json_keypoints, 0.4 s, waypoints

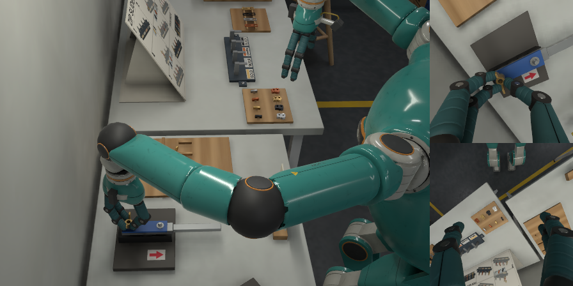R 368 -53 242, 0 0 -100, 0 100 0, 126, tips 0 -75 146, 12 74 147, -12 74 147. L 535 462 73, 0 0 -100, -100 0 0, 4, tips 0 12 145, 12 -14 146, -12 -4 146. Camera 79 996 971, 32 -65 -69, -88 -47 3
{"right": {"points": [367.9, -52.9, 361.8, 367.8, -125.9, 241.8, 368.1, 20.2, 241.8], "thumb": [0.0, -74.9, 145.6], "index": [11.5, 73.6, 146.7], "middle": [-11.5, 73.6, 146.7]}, "left": {"points": [535.7, 461.7, 192.8, 523.2, 462.2, 72.8, 547.2, 462.2, 72.7], "thumb": [0.0, 12.1, 145.0], "index": [11.5, -14.1, 145.6], "middle": [-11.5, -4.0, 145.7]}}

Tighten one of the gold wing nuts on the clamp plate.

{"right": {"points": [368.0, -53.3, 361.6, 367.8, -126.2, 241.5, 368.3, 19.9, 241.7]}, "left": {"points": [536.7, 460.1, 194.3, 512.1, 460.3, 74.4, 561.0, 460.3, 74.3], "thumb": [0.0, 26.2, 145.5], "index": [11.5, -28.0, 146.8], "middle": [-11.5, -24.1, 146.5]}}
